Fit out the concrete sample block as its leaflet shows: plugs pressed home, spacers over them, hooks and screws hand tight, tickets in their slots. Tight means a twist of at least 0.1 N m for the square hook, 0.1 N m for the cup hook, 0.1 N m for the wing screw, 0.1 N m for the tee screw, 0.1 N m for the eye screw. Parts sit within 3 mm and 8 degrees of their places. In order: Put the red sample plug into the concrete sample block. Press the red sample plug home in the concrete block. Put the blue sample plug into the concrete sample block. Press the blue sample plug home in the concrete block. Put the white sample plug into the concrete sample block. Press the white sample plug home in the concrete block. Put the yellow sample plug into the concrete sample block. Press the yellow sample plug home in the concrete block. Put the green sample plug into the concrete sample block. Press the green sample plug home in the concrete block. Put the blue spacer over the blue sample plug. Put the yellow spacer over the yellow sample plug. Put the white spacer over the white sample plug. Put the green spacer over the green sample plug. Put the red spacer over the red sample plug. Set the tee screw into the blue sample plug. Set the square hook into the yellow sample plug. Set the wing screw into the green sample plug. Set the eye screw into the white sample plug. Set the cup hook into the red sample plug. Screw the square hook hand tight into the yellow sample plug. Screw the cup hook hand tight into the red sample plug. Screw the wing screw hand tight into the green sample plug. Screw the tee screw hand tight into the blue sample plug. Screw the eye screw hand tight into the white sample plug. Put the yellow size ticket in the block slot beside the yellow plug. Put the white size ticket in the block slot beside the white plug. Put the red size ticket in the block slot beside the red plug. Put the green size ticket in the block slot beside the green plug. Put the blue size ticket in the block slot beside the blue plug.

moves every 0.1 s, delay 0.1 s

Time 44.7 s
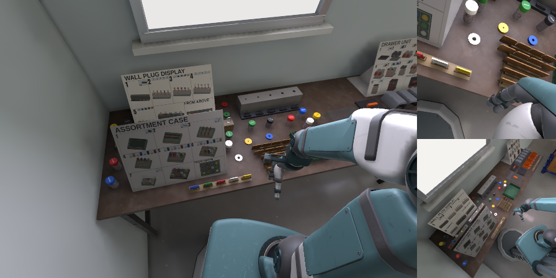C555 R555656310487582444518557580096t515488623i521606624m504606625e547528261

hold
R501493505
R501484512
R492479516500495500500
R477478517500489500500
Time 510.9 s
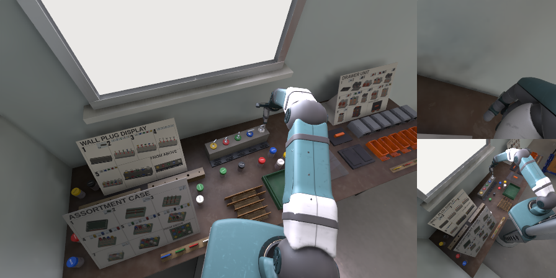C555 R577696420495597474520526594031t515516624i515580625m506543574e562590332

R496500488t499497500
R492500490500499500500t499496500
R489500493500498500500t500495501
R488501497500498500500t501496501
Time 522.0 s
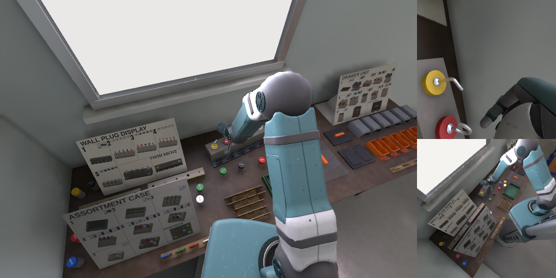C555 R523688391535588532432500574014t515526624i515567625m506544575e533560318

R501517501
R502516500500501500500
R503510499
R504505497
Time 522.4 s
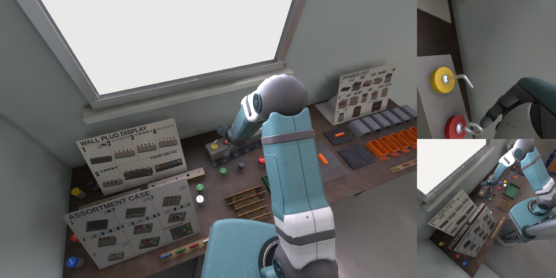C555 R523694391535588531433500574014t515526624i515567625m506544575e533565321

R504503497500501500500
R504502497
R504502497
hold
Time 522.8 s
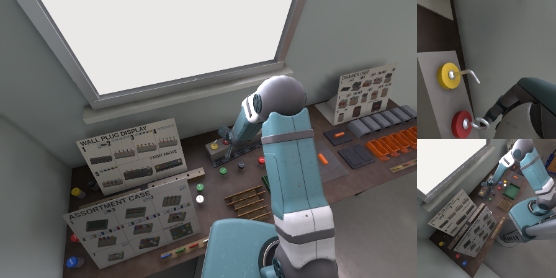C555 R525695390535588531434500575015t515526624i515568626m506544575e534565321

hold
hold
R498499502
R495496504500499500500i500496499
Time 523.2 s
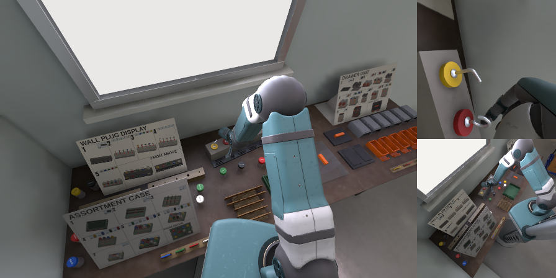C555 R525695390535588531434500575015t515526624i515569626m506544575e533565321

R495491504
R496486503i500499500
R498484501i500501500
R499486500
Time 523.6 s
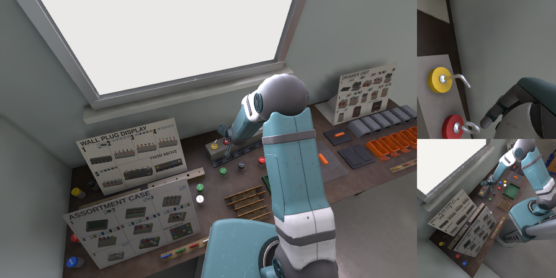C555 R523690391535588531433500574014t515526624i515567625m506544575e533562319

R499492500i500501500
R500498501500500500500
R500500501
hold
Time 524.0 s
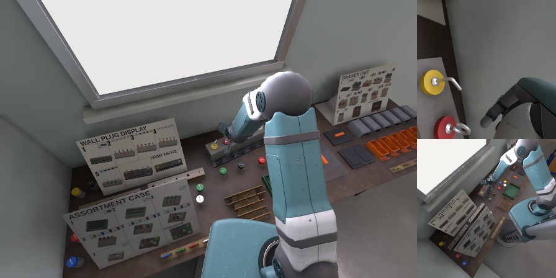C555 R523688391535588531433500574014t515526624i515567625m506544575e533560318

R501499500500501501500
R507497502499505503500
R514494505499510506500
R522492508498516510500
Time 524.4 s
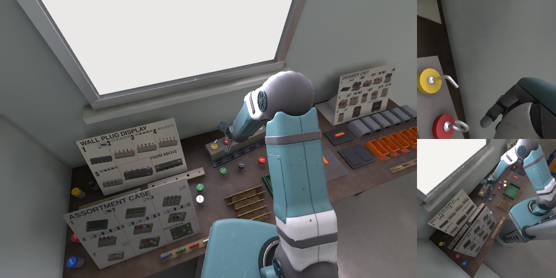C555 R526686392533590528439498579014t515526624i515567625m506544575e535559317

R528490510498520513500
R530489511498522515500
R530488512498523516500
R530490512498523516500
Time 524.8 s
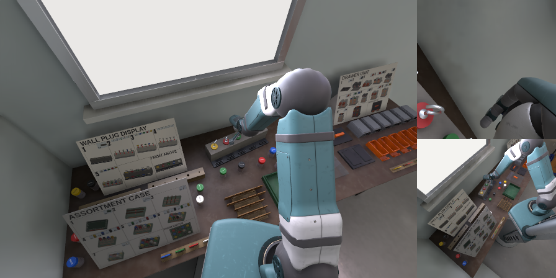C555 R537682396519597517469490594014t515526624i515567625m506544575e542558317

R531493512499523516500
R532497513499523515500
R533501513500523515500
R532503512500523515500
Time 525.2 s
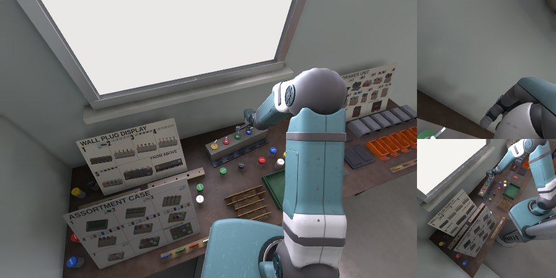C555 R550681402500599512506488599014t515526624i515567625m506544575e549559318

R532505512501523516500
R533508512501523516500
R533511511501523515500
R532511511502522514500
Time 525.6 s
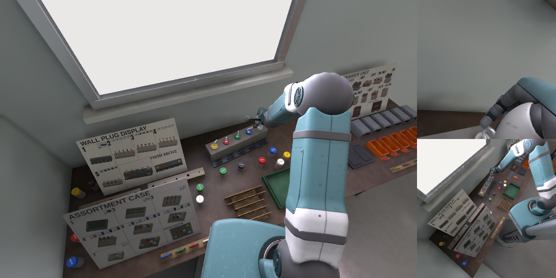C555 R562684407481597516543494590014t515526624i515567625m506544575e556564321

R529510510502520513500
R523507507502515510500
R517505504501510506500
R509502502501505503500
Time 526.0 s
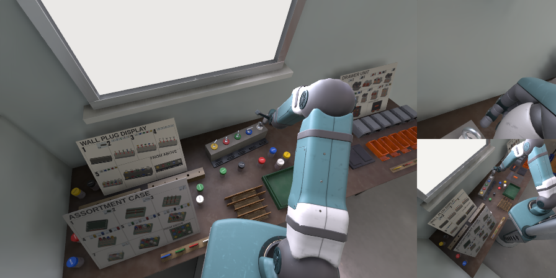C555 R571687411470592524563500578014t515526624i515567625m506544575e561569323

hold
hold
R501500499
hold
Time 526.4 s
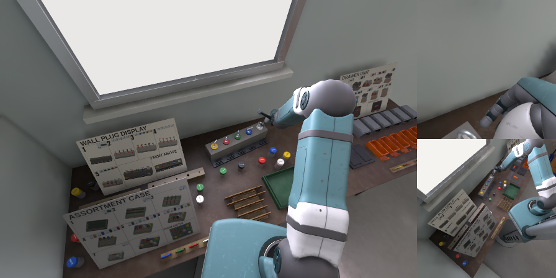C555 R572687411470592525564500577014t515526624i515567625m506544575e561569323

hold
R501509500
R501517499
R499517497
R497511496
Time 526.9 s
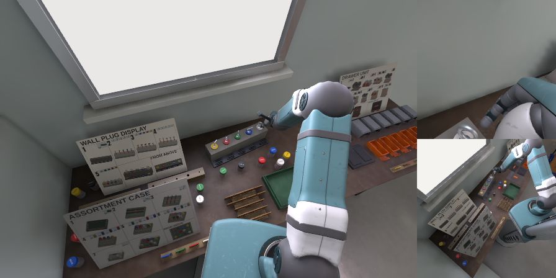C555 R573692410470592525564500577014t515526624i515567625m506544575e562572325

R497507496
R498504496
R498503496500499500500
R497502497
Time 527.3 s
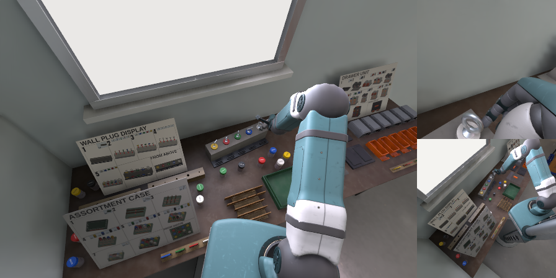C555 R571695409470592525564500577015t515526624i515568625m506544575e561573325

R498501498
Ri500499500
hold
hold
R497499497
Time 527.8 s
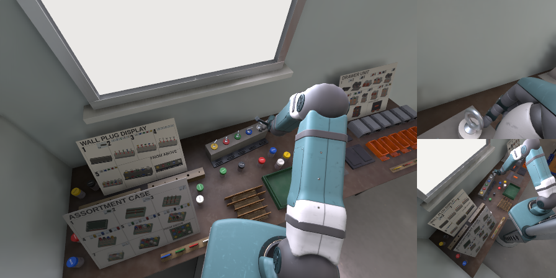C555 R571695408470592525563500577015t515526624i515568625m506544575e561573326

R495499494
R493499495500499500500
R493500497
R495500499500499500500
